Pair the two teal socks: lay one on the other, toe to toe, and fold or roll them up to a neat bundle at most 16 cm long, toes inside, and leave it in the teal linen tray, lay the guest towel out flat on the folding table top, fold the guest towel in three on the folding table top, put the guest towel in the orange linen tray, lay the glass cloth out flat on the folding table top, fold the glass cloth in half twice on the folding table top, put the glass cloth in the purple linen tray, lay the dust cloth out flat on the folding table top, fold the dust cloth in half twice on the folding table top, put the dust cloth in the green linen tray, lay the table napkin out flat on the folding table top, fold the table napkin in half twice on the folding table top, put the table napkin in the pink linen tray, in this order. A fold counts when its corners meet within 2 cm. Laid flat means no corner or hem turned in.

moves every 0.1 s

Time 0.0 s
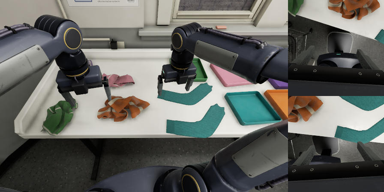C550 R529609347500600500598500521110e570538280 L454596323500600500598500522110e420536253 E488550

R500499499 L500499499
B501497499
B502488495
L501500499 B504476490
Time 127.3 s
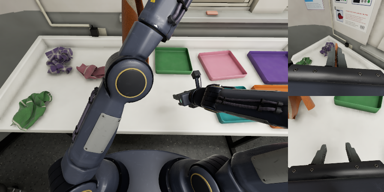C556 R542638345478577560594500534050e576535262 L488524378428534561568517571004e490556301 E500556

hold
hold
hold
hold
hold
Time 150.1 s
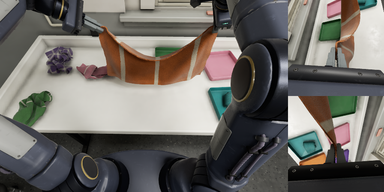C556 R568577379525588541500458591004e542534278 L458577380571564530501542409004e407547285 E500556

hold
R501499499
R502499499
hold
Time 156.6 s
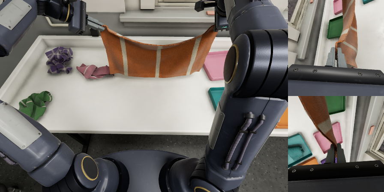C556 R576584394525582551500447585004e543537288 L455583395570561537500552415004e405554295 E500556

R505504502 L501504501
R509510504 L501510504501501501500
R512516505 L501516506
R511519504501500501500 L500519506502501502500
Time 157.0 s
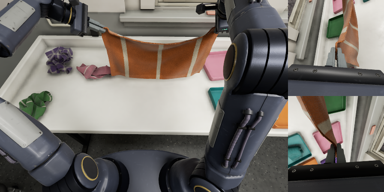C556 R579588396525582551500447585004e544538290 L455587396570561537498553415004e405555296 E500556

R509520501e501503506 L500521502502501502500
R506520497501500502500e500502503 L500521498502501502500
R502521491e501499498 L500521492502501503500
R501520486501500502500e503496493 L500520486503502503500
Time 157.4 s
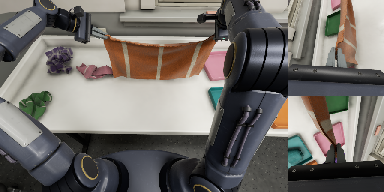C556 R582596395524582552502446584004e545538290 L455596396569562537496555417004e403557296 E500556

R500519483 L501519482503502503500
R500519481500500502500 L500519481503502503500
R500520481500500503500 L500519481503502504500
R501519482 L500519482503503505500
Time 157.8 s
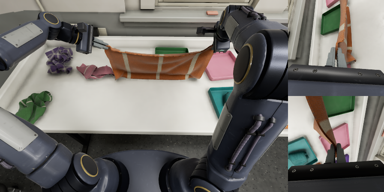C556 R581605389521583552503446584004e547536286 L455605389567564538491558419004e401555290 E500556

R501518482501500502500 L501518483503503505500
R501519482501500503500 L500518483503502504500
R500519481500500503500 L500518481503502504500
R500517481500500503500 L500518481503503504500
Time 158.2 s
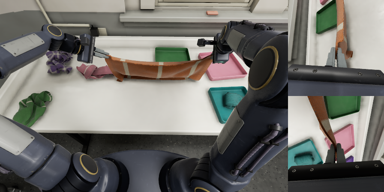C556 R582612383518583553505445584004e550534281 L455612383565566539486560422004e400553286 E500556

R500517481500500503500 L500518481503503504500
R501517481501500503500 L500517481503502504500
R500517480501500502500 L500516481503502505500
R500517480501500502500 L500517481503503505500
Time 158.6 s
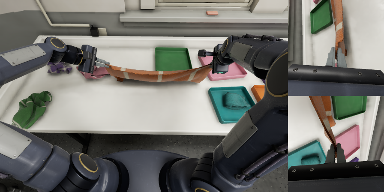C556 R581621374515583554507445583004e554533277 L455620375562568539478563425004e399552281 E500556

R500517480500500503500 L500517481504503504500
R501516481500500503500 L501517481504502504500
R501516480500500503500 L501517480503502504500
R500516481 L500516481503503504500
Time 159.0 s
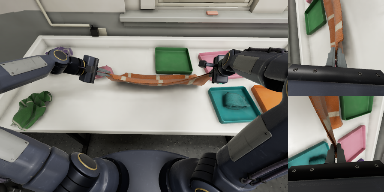C556 R581628367511584554509445583004e559533274 L455628368559570541472565429004e399551278 E500556

R500517481500500502500 L500516481503503504500
R500517480501500503500 L500516480503502504500
R501517480501500503500 L500517480503502504500
R500516480500500503500 L500517480503502504500
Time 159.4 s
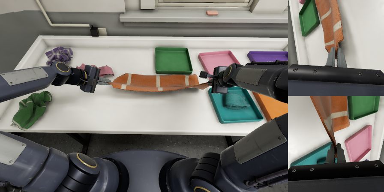C556 R581635359508583555511445583004e564533271 L455635360556571542466566433004e398550274 E500556

R500516481500500503500 L500517481503503504500
R500516481 L500516481503503504500
R500517481501500502500 L500517481503502504500
R499518480500500502500 L500517480502502503500
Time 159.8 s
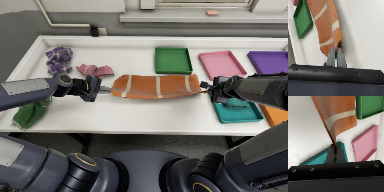C556 R581642352506584555513445583004e570534269 L455642353554572543461567437004e396551272 E500556

R501518480500501502500 L501517480502502503500e490508496
R501517481500500502500 L500517481502502503500e489509497
R501515483501500502500 L500515483502501503500e491508498
R501513484 L500513484502501503500e493506498
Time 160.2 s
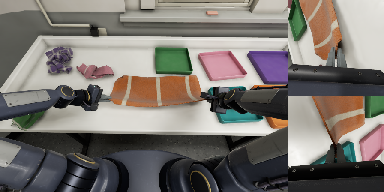C556 R581650344503583555514445582004e577536268 L455650345552573544457567440004e392555271 E500556

R500513483500500502500 L500513484502502503500e495505499
R500514483500500502500 L500514483502502503500
R501516481500501502500 L500516482502502503500
R500517481500500502500 L499517481503502503500
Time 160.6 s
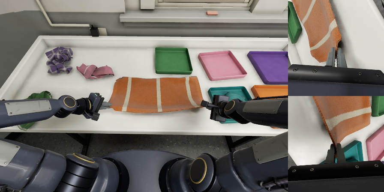C556 R582655338502583555515445582004e583538268 L455655340550574545453567442004e389557271 E500556

R500517481501500502500 L499517481503502503500
R500517481501500502500 L500517481502501503500
R500517481500500502500 L501517481501501503500
R500517481 L501517481501501502500e497507510
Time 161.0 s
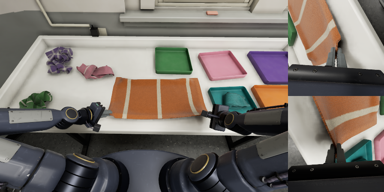C556 R582663330499583556517445582004e589541270 L455663331548574546449567446004e387560273 E500556

R499517481500500501500 L500516482501501502500e497507510
R500513485 L500512486e498506508
R501509490500501501500 L500508489501501501500e499504506
R500504495 Le500502503
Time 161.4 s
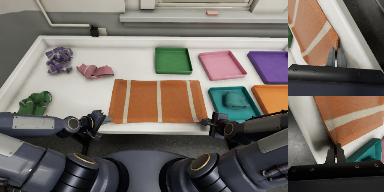C556 R581668324499583556518445582004e594545273 L455668326547575547448567447004e385563276 E500556

L500501498
hold
R500499499
hold
hold
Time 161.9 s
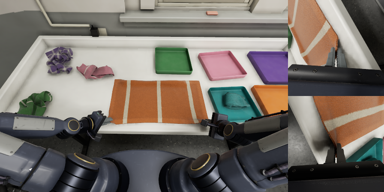C556 R581669324499583556518445582004e595545274 L455669325547574547447567447004e385563276 E500556

R501497502500500500517 L502496501500500500517
R502493504500500500519 L503492502500500500519
R502488500 L500488499
R502485494501500500520 L496485494
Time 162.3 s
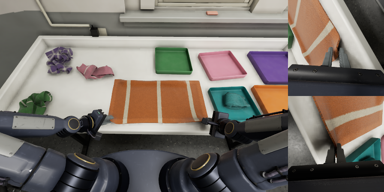C556 R582667325498583556518446582004e592543271 L456667326547574547447567447016e387561274 E500556

R501483489 L492484490
R500484488500500500521 L490485490500499500500
R499485492498502501500 L490488493498496500500
R500486496497504502515 L492490495495492500503
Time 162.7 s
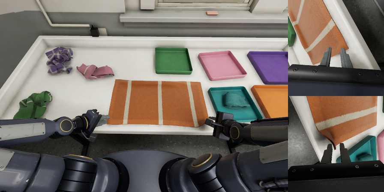C556 R582660321499583555519446582025e585538262 L452661323546575547449566445023e388556261 E500556

R500488499497505502500 L495492498494491499500
R500491499496505502500 L496494499494491499500
R500493500496505502500 L496495500494491500500
R501495500 L497496500496493500500
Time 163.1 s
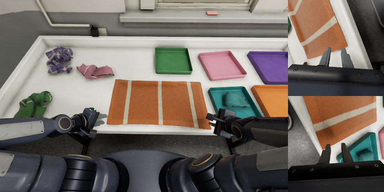C556 R582656321501586551526451583027e579535257 L450658322540579546457561433026e395550259 E500556

R501497500499502501500
hold
R500499499 L500500499
hold
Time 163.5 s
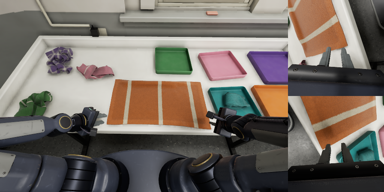C556 R582656321501586550528452583027e578535256 L450657322539580546459560431026e396549258 E500556

hold
hold
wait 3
Re502502497
hold
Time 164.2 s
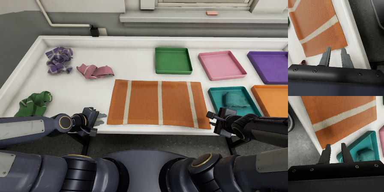C556 R582656321501587550528452583027e578535256 L450657322539580546459560431026e396549258 E500556

hold
hold
hold
Re503501498
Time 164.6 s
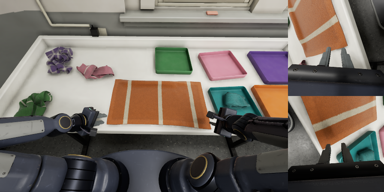C556 R582655321501587550528452583027e578535256 L450657322539580546459560431026e396549258 E500556

hold
hold
hold
Re504501497
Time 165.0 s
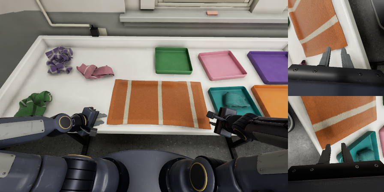C556 R582655321501587550528452583027e579535255 L450657322539580546459560431026e396549258 E500556

hold
R500498500500500500504e509504491 L500499499499499500505
R501494500498503501500e520510476 L498496499496494500500
R501491500496506502500e527515468 L496494499494490500503
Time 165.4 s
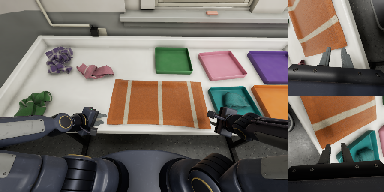C556 R582655321501587550529452583027e583537250 L450657322539580546460559430026e399547258 E500556

R500490499495507504500 L495493499492487500500
R501489500495508503500 L494493499491486499500
R500488501495508503500 L494493500491485499500
R501488501494508503500 L493493500491485500503
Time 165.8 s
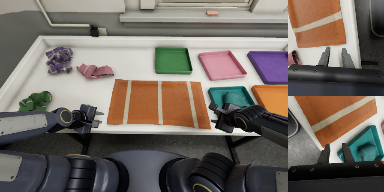C556 R582650321502590544539459582031e591543241 L447654322531585543475550417029e409540256 E500556

R501488502495508503500 L494493500491485500500
R501489502495508503503 L494493499490485500504
R501489502495508503500 L494494499491485499500
R500490503495508503504 L495494500491486499506e521493500
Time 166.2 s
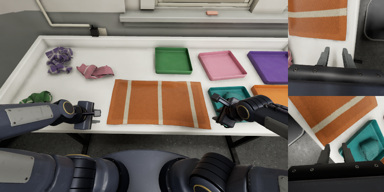C556 R583645322503594535552469579031e592544240 L444651322521591536497537407033e423534256 E500556

R500490504494508503500 L495495499491486499500e516495502
R500490505494508503506 L495496499491485500500e518495504
R501491505495508503500 L495496499490485500500e520495506
R501492505495508503500 L496496500490485500503e522496508
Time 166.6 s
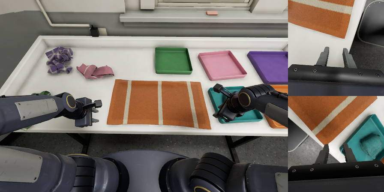C556 R583641324502596527562477575037e591542243 L443650322515595527518524405035e431532258 E500556

R501492506495508503500 L496496500491485499500e523496510
R502492508494508503503 L496497499491485499500e523497511
R502493509494508502500 L496498499491485499500
R501494509495508502500 L497499499491486500500
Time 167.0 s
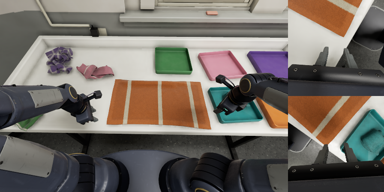C556 R584638327501598519571486569040e585538251 L441649322512598517538511408038e440531262 E500556

R501495507496506502500 L497499499492488500500
R501496505497504502500 L498499499494491500505
R500498503498503501500
L500499499499499500500
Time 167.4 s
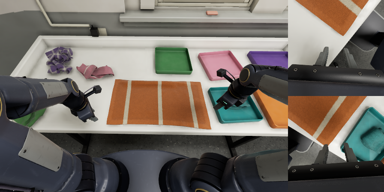C556 R584637330500599514576491564040e578535257 L440648321510599509550503414038e446531266 E500556

L500499499500500500497
hold
hold
L499500499500500500507
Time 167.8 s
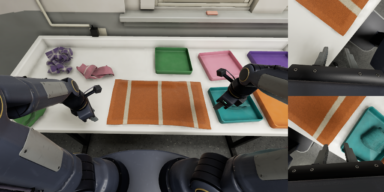C556 R584637330500599514577491564040e577535258 L440648322510599509550503414040e446531266 E500556

R500499499
hold
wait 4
R499499499 L499500499
hold
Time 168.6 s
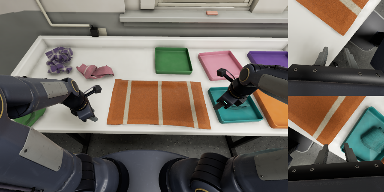C556 R584637330500599514577491564040e578535257 L440648322510599509550503414040e446531266 E500556

L499499499
L499499499
hold
B501502500
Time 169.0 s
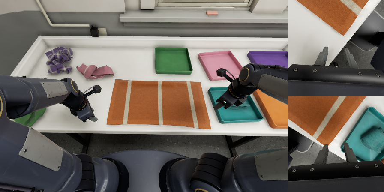C556 R584637330500599514577491564040e578535257 L440648322510599509550503414040e446531266 E500556

B507509500
B513518500
B515520500
B509513500
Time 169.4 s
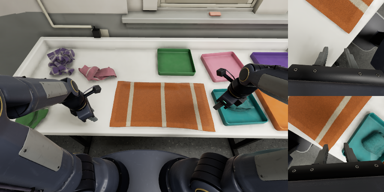C556 R584637330500599514577491564040e576535258 L440648322509599509550503414040e444531267 E500556

hold
R504500496
hold
hold
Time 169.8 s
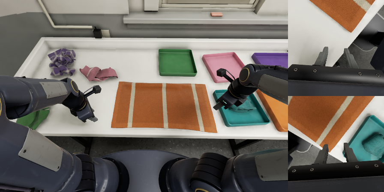C556 R584637330500599514577491564040e577535258 L440648322510599509550503414040e446531266 E500556

hold
hold
hold
R491500507500502500500 L500499499500498500500
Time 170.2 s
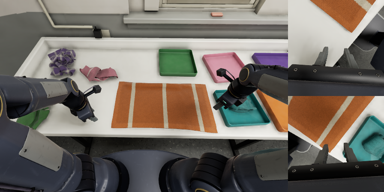C556 R584637330500599514577491564040e578535258 L440648322510599509550503414040e446531266 E500556

R481499516500504500504 L501500499499495500500
R470499526499506500500 L501500499499493500500
R464500531499507500500 L502500498499492500505
R460502533499508500500 L503500497498491499500
